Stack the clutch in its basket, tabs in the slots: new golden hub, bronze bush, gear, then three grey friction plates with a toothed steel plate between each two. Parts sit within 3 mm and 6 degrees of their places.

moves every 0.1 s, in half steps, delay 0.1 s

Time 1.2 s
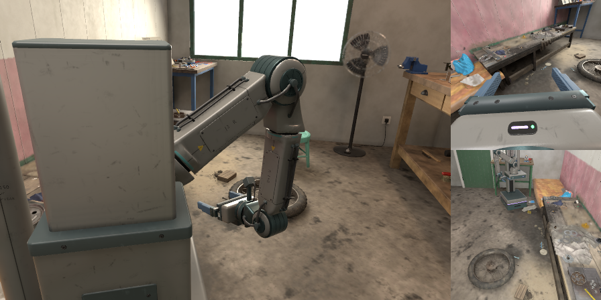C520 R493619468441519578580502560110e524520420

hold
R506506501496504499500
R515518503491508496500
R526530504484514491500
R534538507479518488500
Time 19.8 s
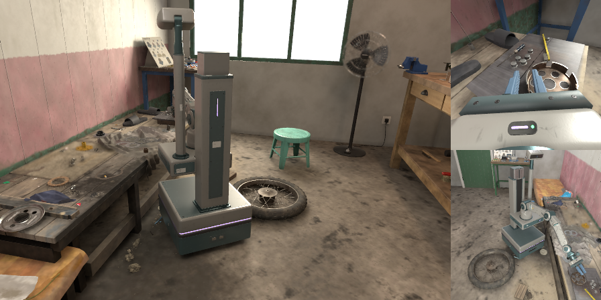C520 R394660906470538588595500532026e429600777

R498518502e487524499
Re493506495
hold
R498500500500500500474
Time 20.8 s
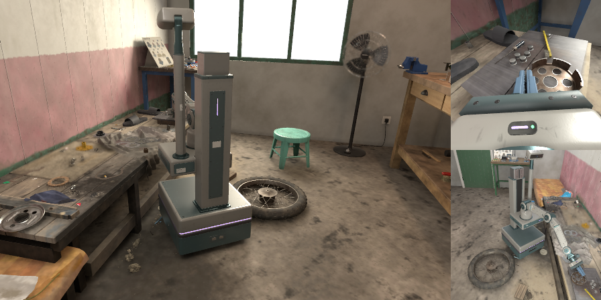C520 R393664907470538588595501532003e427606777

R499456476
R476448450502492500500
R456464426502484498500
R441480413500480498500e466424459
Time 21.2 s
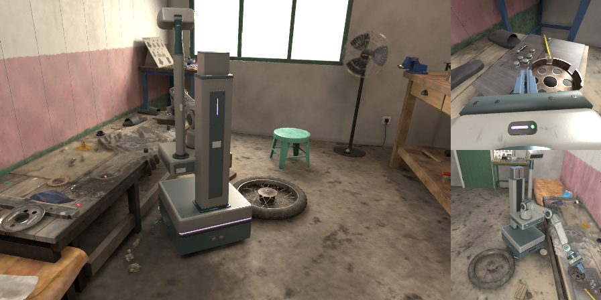C520 R392657901468538587594501534003e424595774

R434488408500480500500e470436460
R434496406500478500500
R435496404500478500500
R439494401500478500500
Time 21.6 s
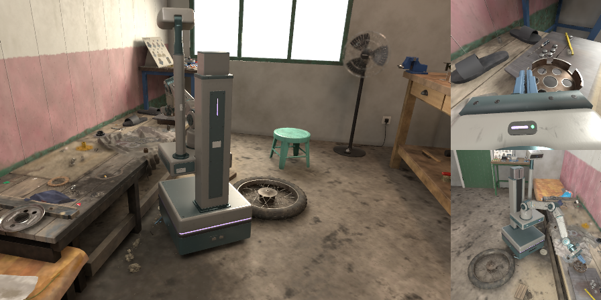C520 R378655882456538581588500548003e417581765

R438496399502476498500
R442496398502476498500
R444496398500476500500
R448496397500476500500
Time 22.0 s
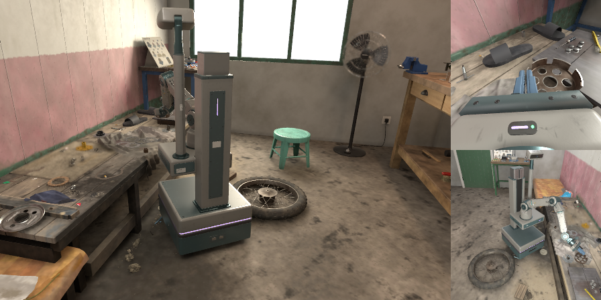C520 R366654861443538573579500561003e412571756

R450496397500474500500
R451498394500474500500
R453498392500474500500
R456498389500474500500e487474462
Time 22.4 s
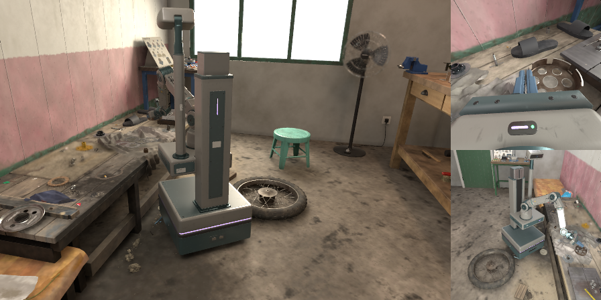C520 R356654839431538562567500574003e410564748

R461498392500474500500
R463500390502472500500
R465500389502472500500
R468502386500470500500
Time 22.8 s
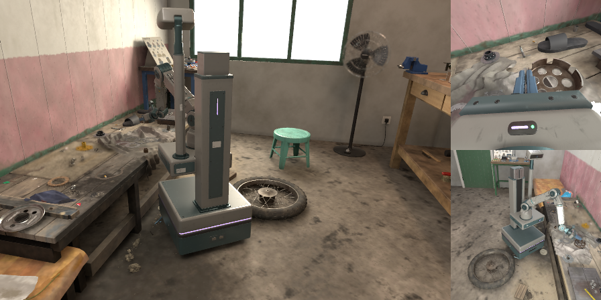C520 R347654815421538548552500586003e408558741

R470500388500470500500
R474502387500470500500
R474502385500468500500
R478502384500468500500e490490474
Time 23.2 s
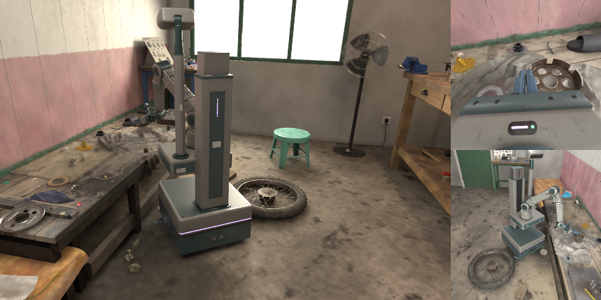C520 R341654791413538530532500595003e408554736

R478504384502468500500
R478504384502468500500
R478502386500466500500
R478502384500464500500
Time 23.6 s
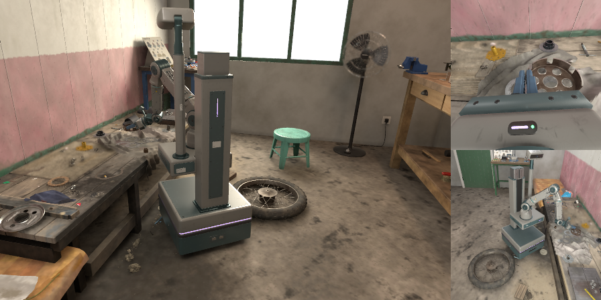C520 R336655766408538509510500600003e406552730

R480502386500464500500
R480504384500464500500e484500473
R478504384500464500500e479504472
R476508384500462500500e478508474
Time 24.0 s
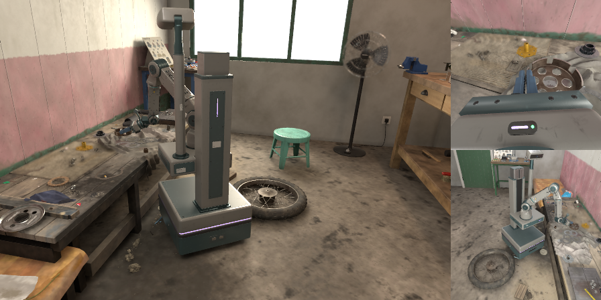C520 R332656741409539485483500599003e404551725

R475510389500462502500e476512477
R473516389500462502500
R473518389502462500500
R471524392502464500500
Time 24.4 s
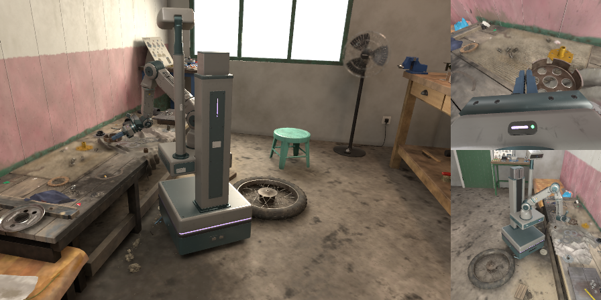C520 R326659717417538460457500590003e398554720

R470528396500466502500
R474540412500470500500
R478546431500476500500e458548479
R486548456500486502500
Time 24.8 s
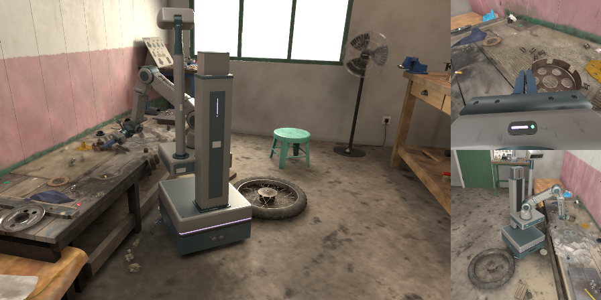C520 R320665695430539441435500576003e391561716

R493544477500494502500
R499526494
hold
hold
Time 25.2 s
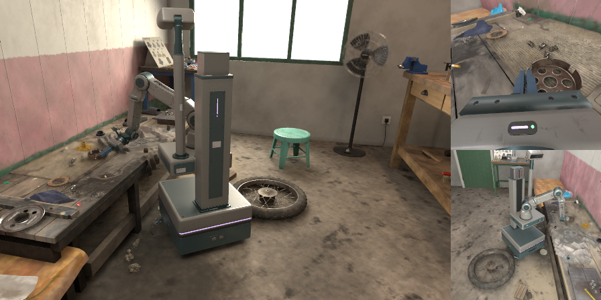C520 R318674688434539436430500572003e385570714

hold
hold
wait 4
R498498502500496502500
R497498505500492502500
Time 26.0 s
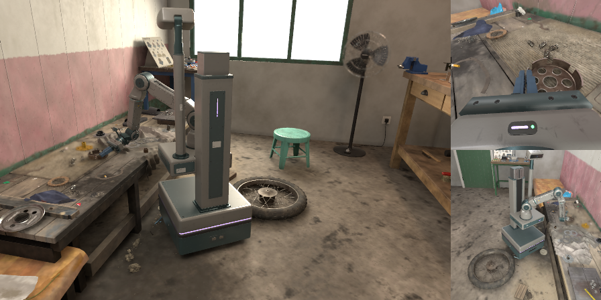C520 R318674688434539436430500572003e385569714

R496500509500492500500
R494500510500492500500
R494500508500490502500
R495500507500490502500
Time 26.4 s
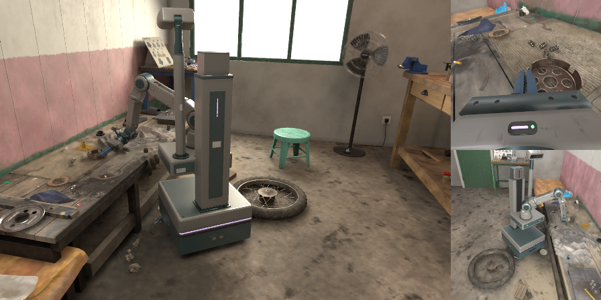C520 R317675690438539431426500567003e384571715

R497502505
R498504502
R500504500
R500504502
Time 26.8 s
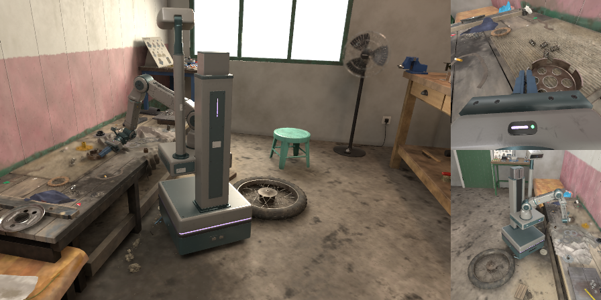C520 R317676691440538429423500564003e384573716

R500504500
R500498500
hold
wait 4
R500500500500498500522
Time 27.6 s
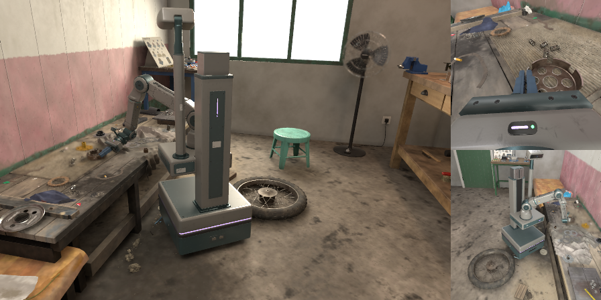C520 R317676691440538429424500564003e384573716

hold
hold
hold
hold
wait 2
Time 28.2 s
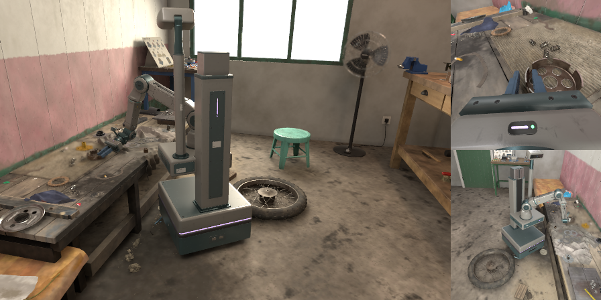C520 R317676691441538429423500564025e384573717

R503474503
R502448510502502500500
R490430529503506497500
R472432549503512495537
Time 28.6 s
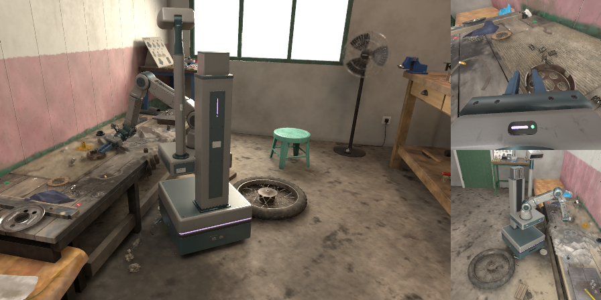C520 R317669692440539430424499565025e386569716

R451448573505520495500e518472498
R437474584506524492500e504494499
R428490590508526492500e495510505
R429496592508526492500e490518509
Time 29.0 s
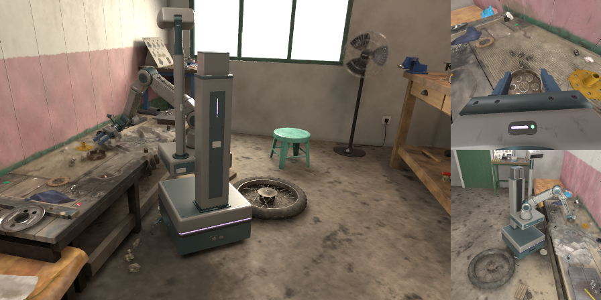C520 R306660708433545441434500575062e390562716

R429502594508526490500e486526509
R429508594506524490500e482536510
R431510592506524490500e478542511
R438514586506522492500e478546511
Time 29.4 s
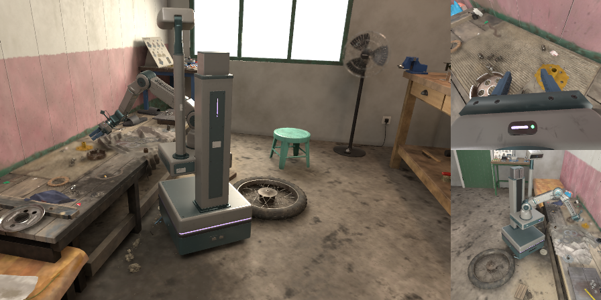C520 R291660728427552456448500585062e387568718

R450512569505518493500
R464512549503514495500
R481506527
hold
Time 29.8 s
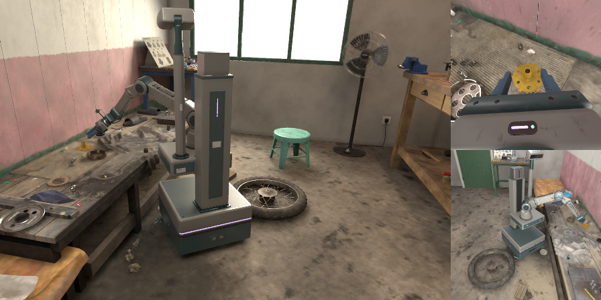C520 R281662740425557466458500591062e383576720

hold
hold
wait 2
R500500498
hold
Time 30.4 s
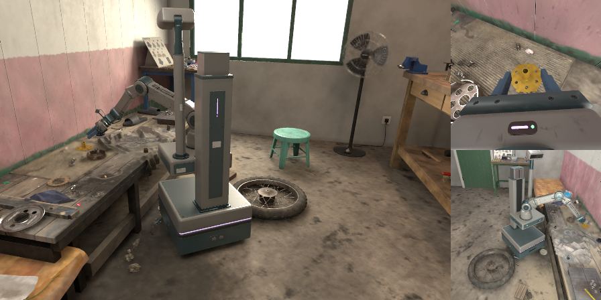C520 R281662741425557466459500591062e383577720

hold
hold
R484518491
R467536483
R461552480
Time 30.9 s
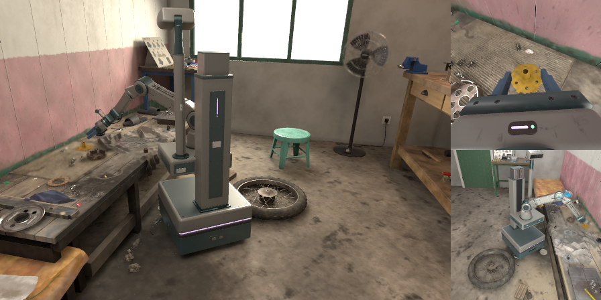C520 R280663740425557466459500591062e382579720

R465552483
R477550489500502500500
R488536492
R495520497
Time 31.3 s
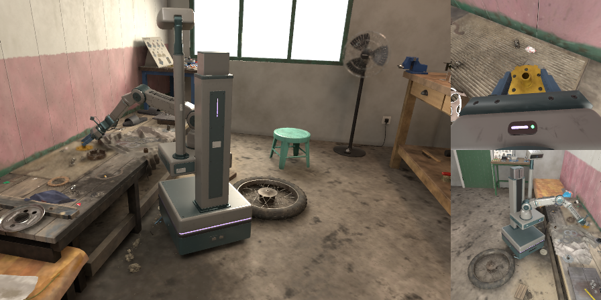C520 R272674736425557466459500591062e378590720

hold
hold
R500498502500500500460
R500498502500500500460
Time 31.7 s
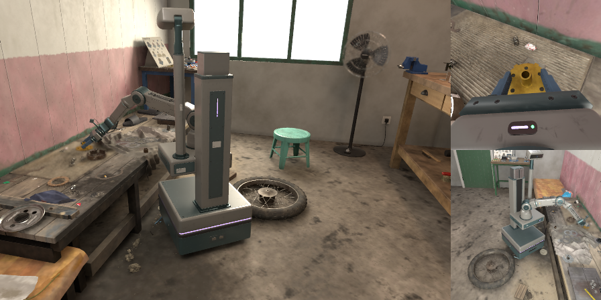C520 R272677736425557467459500591062e377592720

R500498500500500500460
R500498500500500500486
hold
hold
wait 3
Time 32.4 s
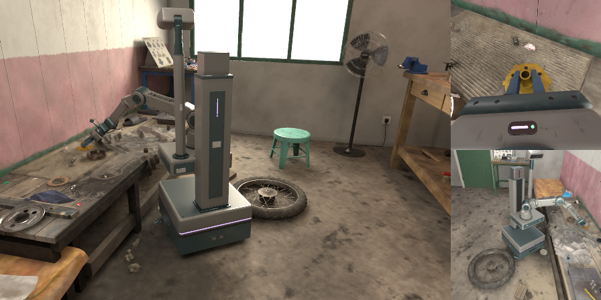C520 R272677736425557466459500591023e377592720

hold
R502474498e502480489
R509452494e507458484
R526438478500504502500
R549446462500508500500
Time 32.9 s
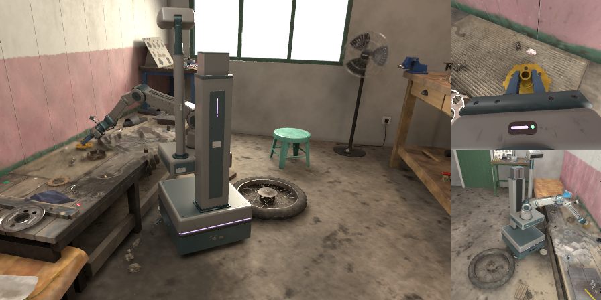C520 R273671735425557467460500592024e378588719

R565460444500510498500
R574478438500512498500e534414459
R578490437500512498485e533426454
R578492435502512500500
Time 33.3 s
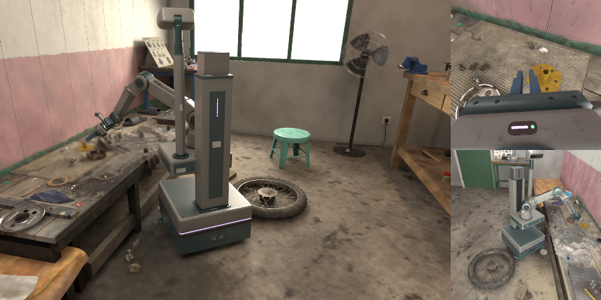C520 R287663724422557473468500595010e385568712

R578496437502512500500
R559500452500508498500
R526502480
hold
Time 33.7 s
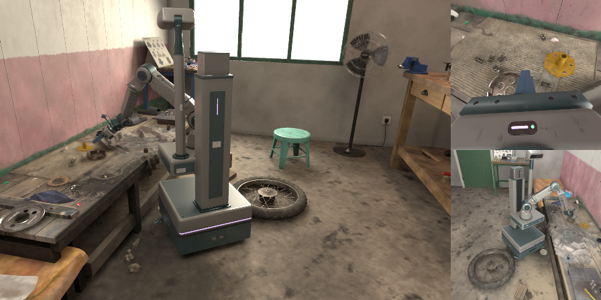C520 R301662713421557479475500597000e391557703

hold
R488496519500496500540
R472494541500494500540
R455494564500490500540
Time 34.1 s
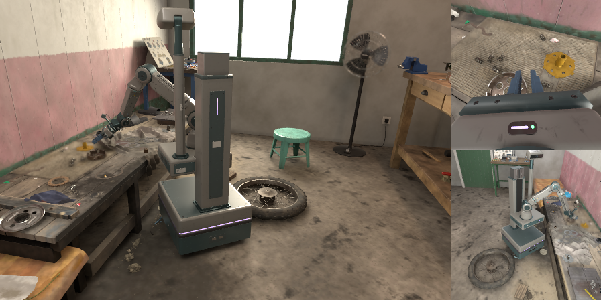C520 R299662715421557478473500596034e391557704

R445494576500486500522e483542553
R445498582500486500500e477554552
R448502577500486500500e476562547
R457504563500488500500e480556537
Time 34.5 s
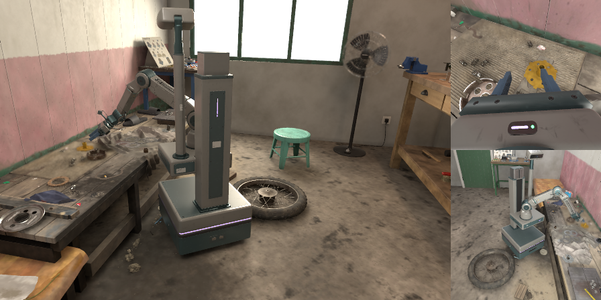C520 R288661731424558470464500593062e387565714

R471504544500492500500e485544526
R484502522e493524514
Re497508505
hold
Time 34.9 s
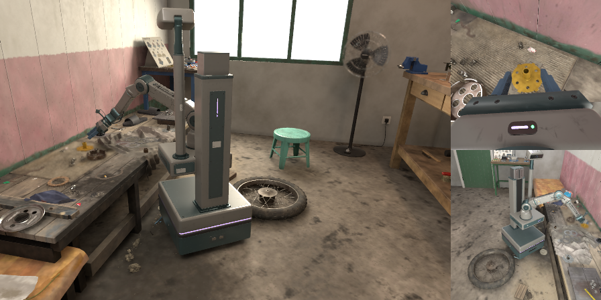C520 R282662739426558467459500591062e384575720

R500498500
R498502498
R484516491498500502500
R468534485
R463550484
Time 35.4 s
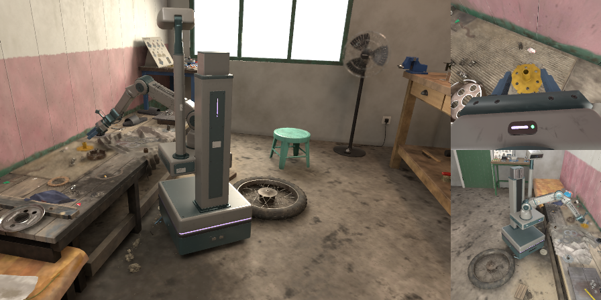C520 R281663738425557466459500591062e383576720

R468554485500500502500
R477550489
R486538493
R495518497
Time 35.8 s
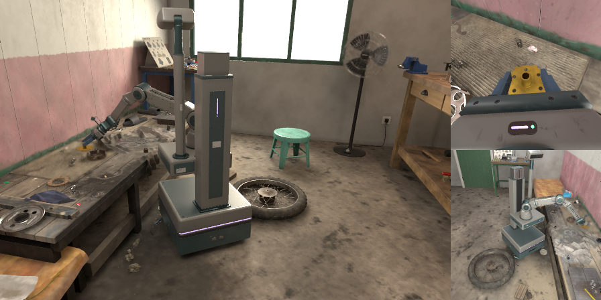C520 R274674735425556466459500591062e379588721

R500506500
hold
R500500500500500500460
R500498500500500500460
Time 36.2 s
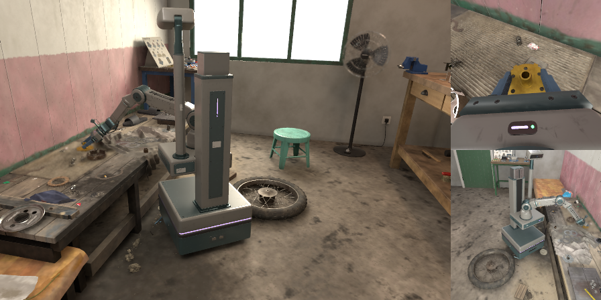C520 R273677735424556466459500591062e378590721

R500500500500500500460
hold
hold
hold
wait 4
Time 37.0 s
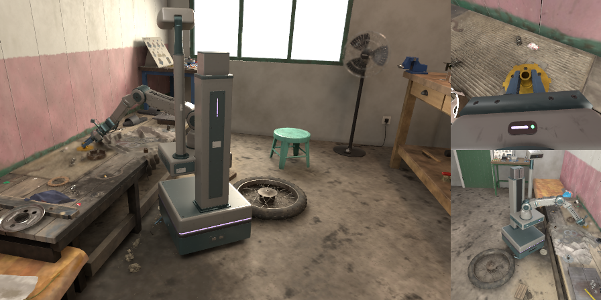C520 R273677735425556466459500591023e378590721

R502480500e502484489
R507458494500502500500
R524438478500504500500
R544442461500508500500
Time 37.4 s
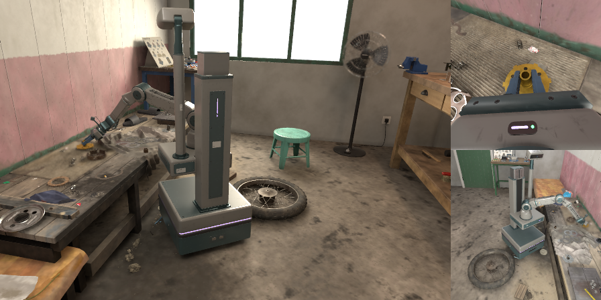C520 R275671734424556467460500592023e379586720

R560454449500512500500
R571472443500514500500e534416459
R576484438500514500500e530428452
R576490438500514500500e530438450
